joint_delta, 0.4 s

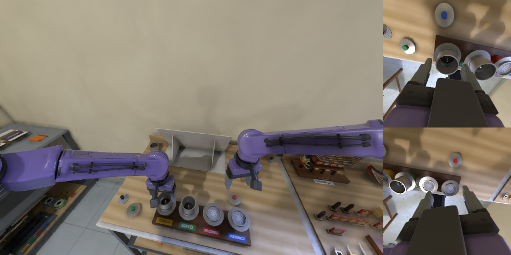R joints 164 41 18 129 -33 -70 63, 392 -242 245, 0 0 -100, 0 -100 0, 74. L joints 119 21 56 108 -49 -73 74, 437 47 161, 1 0 -100, -33 -94 0, 74. Torso joints 763. Base. Camera 137 -16 716, 80 -14 -58, -18 -98 0

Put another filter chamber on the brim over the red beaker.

R499499501500500500501500 L607670492602566400464500 B500500500
